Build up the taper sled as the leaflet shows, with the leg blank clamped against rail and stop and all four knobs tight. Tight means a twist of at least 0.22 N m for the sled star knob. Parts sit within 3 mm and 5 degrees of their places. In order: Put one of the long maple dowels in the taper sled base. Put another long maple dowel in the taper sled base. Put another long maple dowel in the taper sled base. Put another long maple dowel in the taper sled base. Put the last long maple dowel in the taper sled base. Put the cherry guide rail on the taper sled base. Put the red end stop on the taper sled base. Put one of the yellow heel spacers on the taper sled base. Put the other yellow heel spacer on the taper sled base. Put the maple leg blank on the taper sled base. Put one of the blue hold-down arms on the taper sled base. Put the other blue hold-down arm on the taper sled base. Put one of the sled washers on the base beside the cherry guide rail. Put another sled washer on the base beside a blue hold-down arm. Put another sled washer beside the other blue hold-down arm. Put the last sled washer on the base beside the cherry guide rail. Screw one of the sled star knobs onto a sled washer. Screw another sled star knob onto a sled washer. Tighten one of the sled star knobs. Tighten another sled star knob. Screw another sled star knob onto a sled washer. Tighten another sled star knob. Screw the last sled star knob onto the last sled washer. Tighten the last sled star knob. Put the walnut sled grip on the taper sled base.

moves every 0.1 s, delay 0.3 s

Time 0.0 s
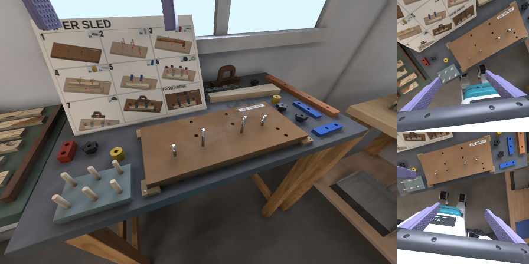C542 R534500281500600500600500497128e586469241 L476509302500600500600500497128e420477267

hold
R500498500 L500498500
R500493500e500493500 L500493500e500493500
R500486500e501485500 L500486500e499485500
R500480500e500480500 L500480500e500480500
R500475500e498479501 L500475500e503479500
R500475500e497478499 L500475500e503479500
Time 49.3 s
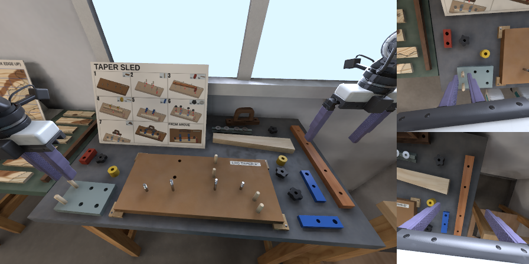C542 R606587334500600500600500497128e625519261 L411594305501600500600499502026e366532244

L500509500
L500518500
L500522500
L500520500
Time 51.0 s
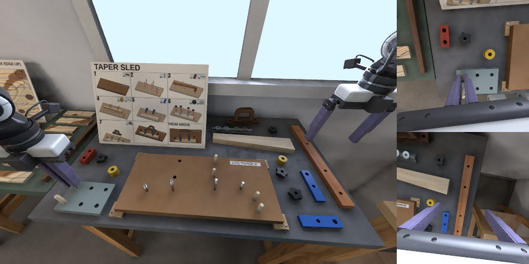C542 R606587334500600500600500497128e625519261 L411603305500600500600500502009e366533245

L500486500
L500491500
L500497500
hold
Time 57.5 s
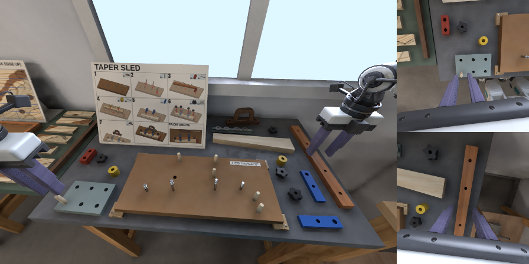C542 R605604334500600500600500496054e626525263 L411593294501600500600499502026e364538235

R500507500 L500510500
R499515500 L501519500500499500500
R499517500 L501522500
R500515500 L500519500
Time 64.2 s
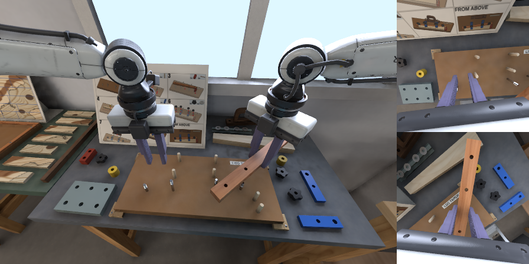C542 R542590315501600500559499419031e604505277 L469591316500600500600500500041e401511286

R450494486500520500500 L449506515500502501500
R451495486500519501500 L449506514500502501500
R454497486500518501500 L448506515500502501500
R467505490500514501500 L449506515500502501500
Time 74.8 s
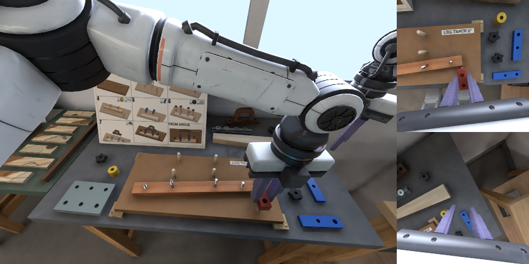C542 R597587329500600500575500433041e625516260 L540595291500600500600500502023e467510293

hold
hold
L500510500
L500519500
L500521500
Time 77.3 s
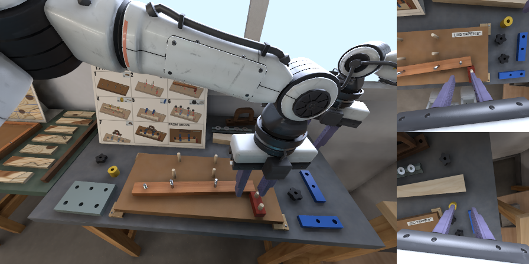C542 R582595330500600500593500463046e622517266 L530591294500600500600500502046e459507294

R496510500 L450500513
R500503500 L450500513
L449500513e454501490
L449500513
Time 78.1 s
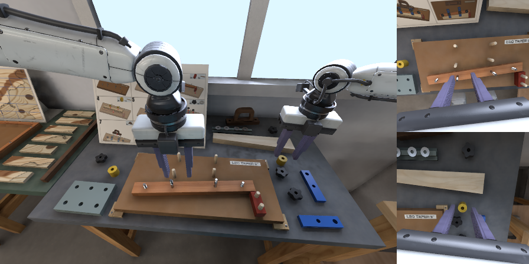C542 R574603330500600500598500479046e618519271 L485589305501600500600499501046e416505291

L450500513e465509477
Re498495500 L449500513
L449500513
L451502513
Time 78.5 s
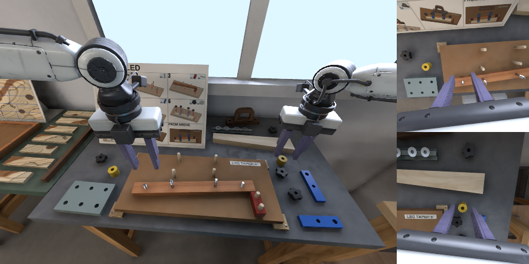C542 R574603330500600500598500479046e618519271 L463589311501600500600499501046e397510282

L456511512
L463521510
L475529506
L488529503e496508498
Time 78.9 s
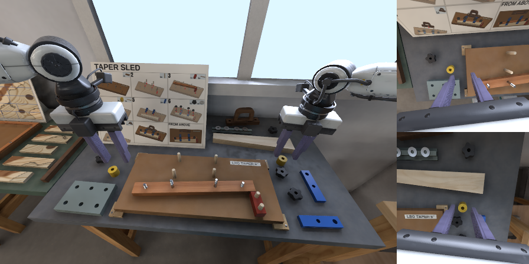C542 R574603330500600500598500479046e618518271 L441590317501600500600499501046e383516272

L497519501
hold
hold
hold
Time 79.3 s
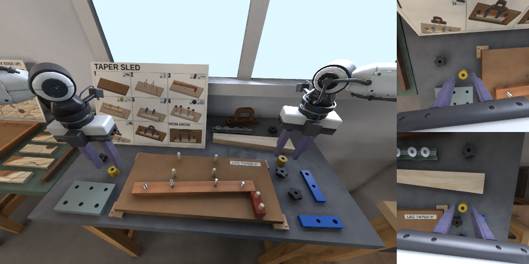C542 R574603330500600500598500479046e618518271 L432602319500600499600500501046e378522268

R499508500 L500508500
R499517500 L500517500
R499520500 L500520500
R500517500 L500517500
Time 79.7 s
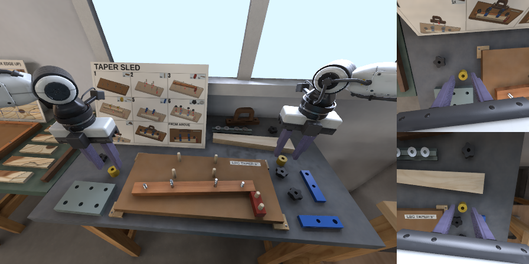C542 R574603330500600500598500479046e618518271 L432603319500600500600500501046e378522268

R500510500 L500510500501499500500
R500503500
hold
R500499500501500500460 L500499500500500500460
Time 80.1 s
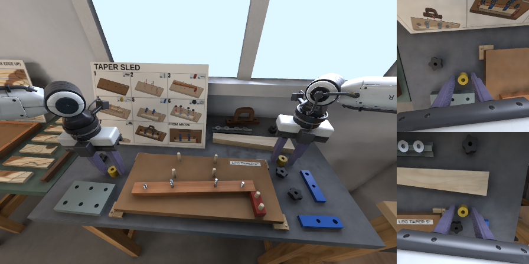C542 R574611330500600499598500479046e618521273 L432611319500600500600500502046e379525270

R500500500500500500460 L500499500500500500460
R500500500500500500460 L500500500500500500460
hold
R500500500500500500460
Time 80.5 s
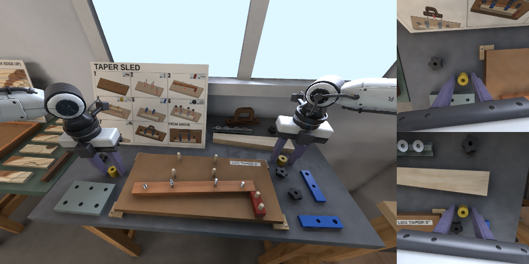C542 R574611330500600500598500479046e618522273 L432611319500600500600500502046e378525269

R500500500500500500473 L500500500500500500471
R500498500 L500498500
R500488500 L500488500
R500479500 L500480500
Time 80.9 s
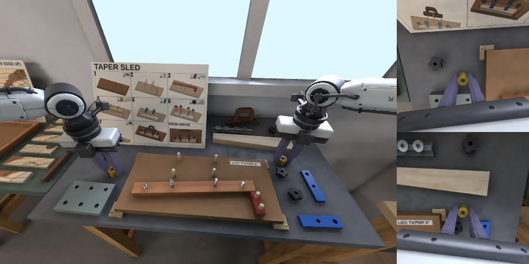C542 R574611330500600500598500479026e618522273 L432611319500600500600500502026e378525269

R500485499 L500485500
R500496499
R500500501
L500500500
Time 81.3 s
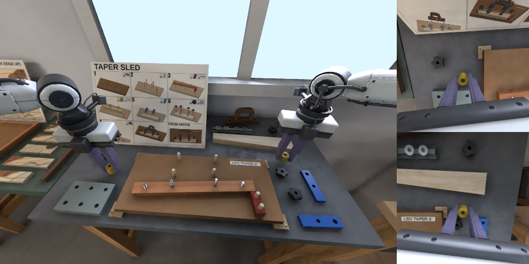C542 R574605330500600501598500479026e618520272 L432605319500600501600500502026e378524269

hold
hold
R484496495
R468491491500499500500
R459488488e483487512
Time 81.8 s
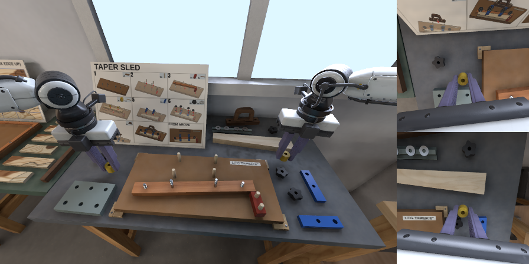C542 R574605330500600500598500479026e618520272 L432605319500600500600500502026e378523268

R455487487499499500500e480485513
R454487487
R454487487500499500500
R454487486500498500500
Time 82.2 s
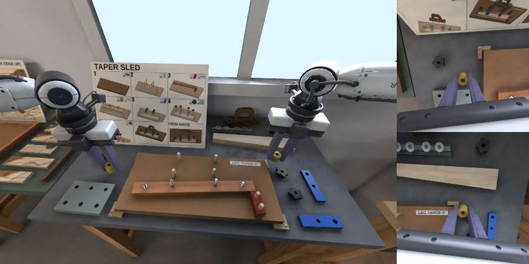C542 R562602327500600501598500480026e614516275 L432605319500600500600500502026e378523268

R454487487e473487513
R454487487500499501500e471487512
R454487487500499501500e470489511
R455488487e468491510
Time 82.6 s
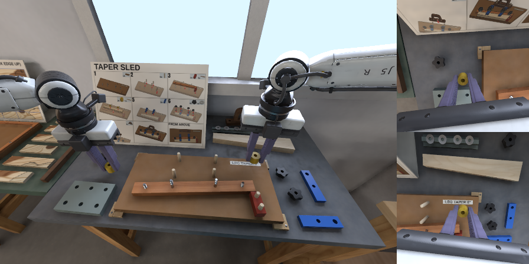C542 R542596321501600500598499482026e603511281 L432605319500600500600500502026e378523268

R459492488500499501500e469493509
R471502492e479498507
R484512496500499501500
R494511499
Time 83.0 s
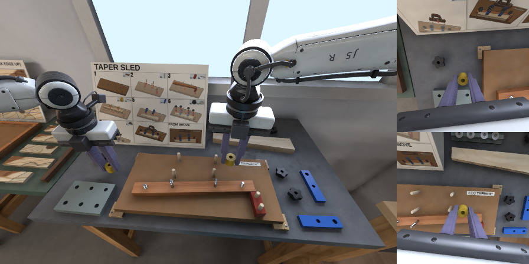C542 R522590315501600500599499483026e589506286 L432605319500600500600500502026e378523268

hold
hold
hold
hold
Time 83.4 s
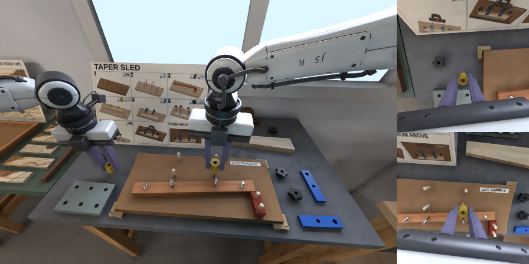C542 R513593313500600500599500485026e582506289 L432605319500600500600500502026e378523268

R501504500
R501507500
R500508500
R500507500
R500504499
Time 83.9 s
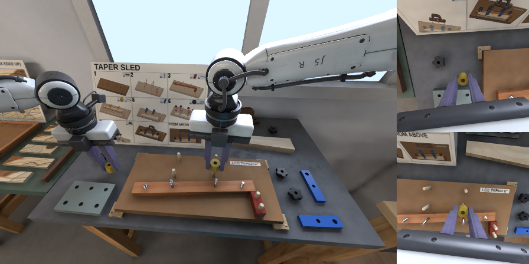C542 R513594313500600500599500485026e582506289 L432605319500600500600500502026e378523268

hold
hold
hold
R500510500
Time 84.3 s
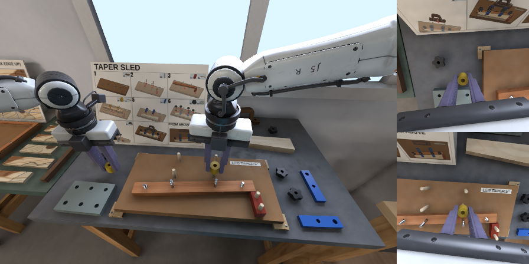C542 R513596312500600500599500485026e582508290 L432605319500600500600500502026e378523268

R500520500
R500521500
R500517500
R500510500
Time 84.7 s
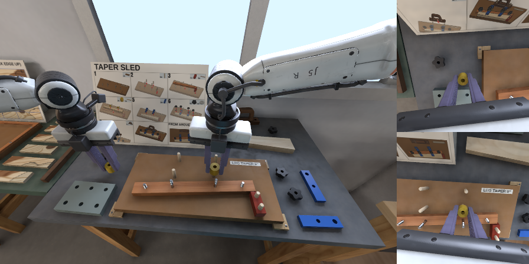C542 R513599312500600500599500485026e582509290 L432605319500600500600500502026e378523268

hold
hold
R500501500500500500515
R500501500500500500510
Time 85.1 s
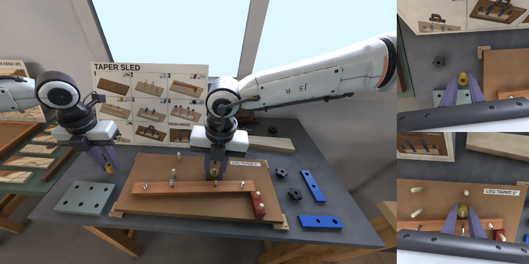C542 R513605313500600500599500485026e581512292 L432605319500600500600500502026e378523268

hold
hold
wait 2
R500489501 L509497499
R500472501500501500500e502485493 L524492497e511490512
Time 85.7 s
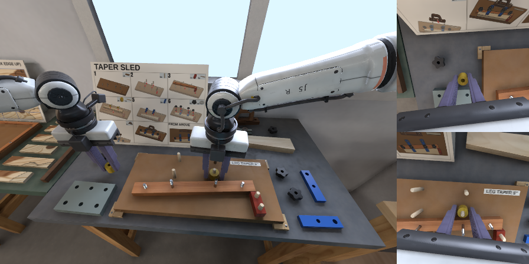C542 R513605312500600500599500485036e581512292 L432605319500600500600500502026e378523268

R509464508500510500533e507481489 L536488495e518485518
R523469520500523500500e515486488 L543485494e523484521
R533477529499533500500e518492489 L546485494e526485522
R537483533499537500500e517495491 L547485494e528486521
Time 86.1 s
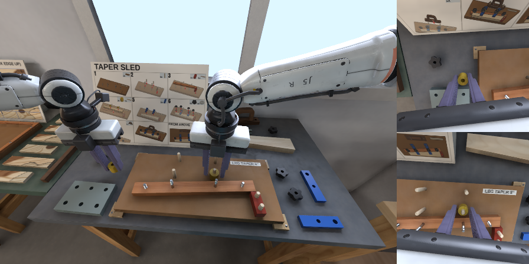C542 R513600313500600500599500484036e582509291 L437603318500600500600500502026e381522271

R538485535500539500500e514496492 L546484494e530486520
R538486535500539500500e510497494 L546484494e532486519
R538486534500539500500 L545485494e533487517
R538486534500539499500 L544486494e534488515
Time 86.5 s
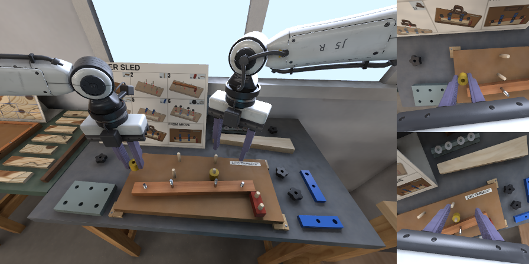C542 R526588324500600500582500443069e589505286 L457597316499600500600501502026e392514281

R538486534501538499500 L536494495e529493512
R537486534501537499500 L522508497
R530493528500531499500 L510513499
R520506519500521499500 L504507500
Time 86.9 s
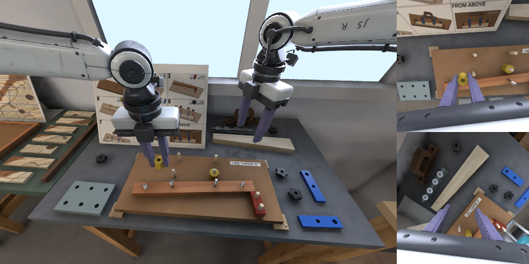C542 R543582339499600499534499406069e592504284 L477590313499600500600501502026e407509289

R511511510501511499500
hold
R500501501501500500500
L499500500
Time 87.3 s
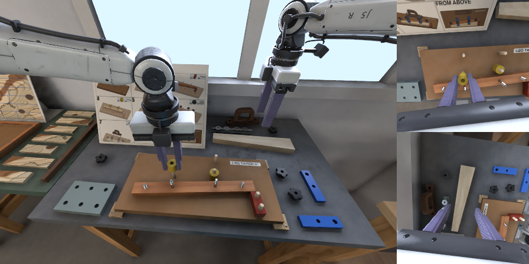C542 R556580351500600499488499401069e591506286 L483593312500600500600500502026e413509292

hold
R500509499 L500502500
R500525499 L499505500
R500539500e507522507 L499508500
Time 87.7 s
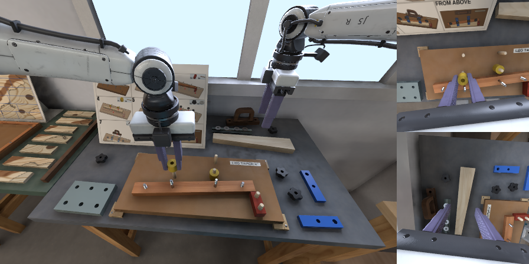C542 R557581353500600500485500401069e591507286 L483593312500600500600500502026e413509292

R499546501e506525508 L500507500
R499544500e502520507 L501505500
R499536500
R500525500
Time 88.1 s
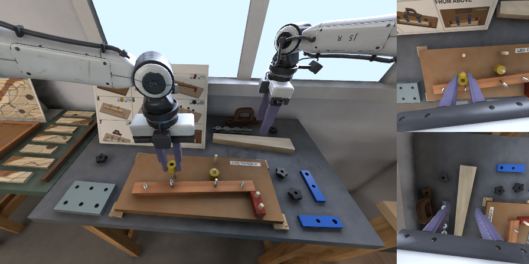C542 R557591352500600500485500401069e593512288 L483595312500600500600500502026e413510292

R500511500
hold
hold
R500499500500500500460
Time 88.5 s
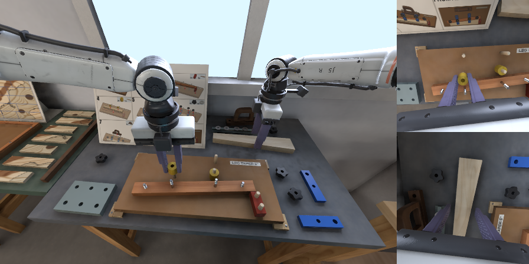C542 R557607352500600500485500401069e593519290 L483596312500600500600500502026e413511292

R500500500500500500460
R500500500500500500460
hold
R500500500500500500460
R500500500500500500460
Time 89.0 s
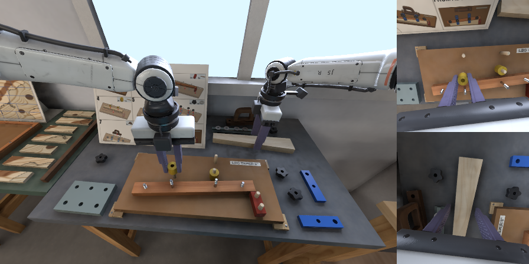C542 R557608352500600500485500401069e593519290 L483596312500600500600500502026e413511292

R500500500500500500490
R500500500500500500490
R500494500500500500490
R500483500
R499479500
R500488500
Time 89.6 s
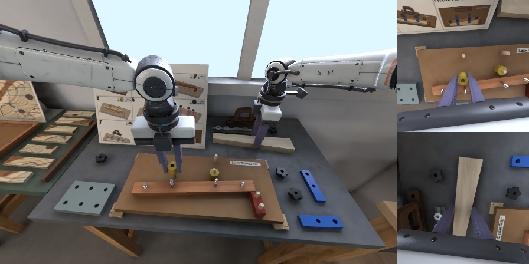C542 R557608352500600500485500401046e593519290 L483596312500600500600500502026e413511292

hold
hold
hold
hold
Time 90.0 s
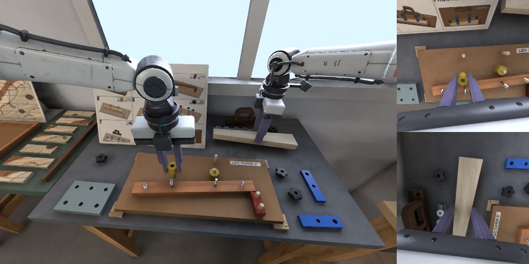C542 R557602352500600500485500401046e593517289 L483596312500600500600500502026e413511292

hold
L500510500
L500520500
L500521500
L500517500
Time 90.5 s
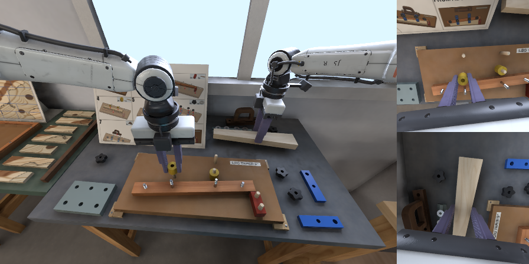C542 R557602352500600500485500401046e593517289 L483596312500600500600500502026e413511292

L500509499
L500503500
hold
R500499500
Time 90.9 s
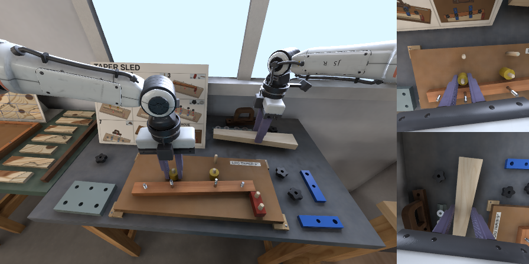C542 R557602352500600500485500401046e593517289 L483605312500600500600500502026e414515294

L500501500500500500514
L500501500500500500509
hold
hold
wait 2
